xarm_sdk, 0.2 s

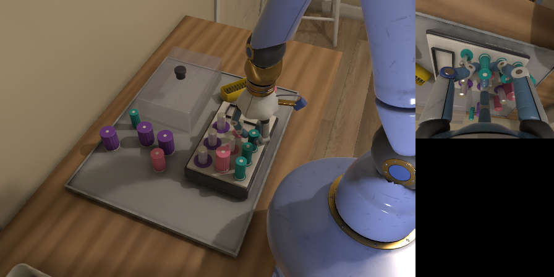R 347 -107 119, 0 0 -100, 13 99 0, 21, tips 0 -18 146, 17 9 146, -16 9 146. Base. Camera 144 424 780, 34 -54 -77, -85 -52 -1
arm.set_servo_cartesian([347.3, -106.7, 119.1, 180.0, 0.0, 172.5])
arm.set_gripper_position(126)
arm.move_thumb(0.0, -18.3, 146.2)
arm.move_index(16.6, 9.4, 146.2)
arm.move_middle(-16.1, 8.7, 146.2)
base.move(0.0, 0.0, 0.0)

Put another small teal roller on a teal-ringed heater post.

arm.set_servo_cartesian([347.3, -106.7, 123.0, 179.9, 0.0, 172.5])
arm.set_gripper_position(137)
arm.move_thumb(0.0, -19.8, 146.2)
arm.move_index(16.9, 10.0, 145.9)
arm.move_middle(-17.1, 9.6, 146.2)
base.move(0.2, 0.1, 0.0)
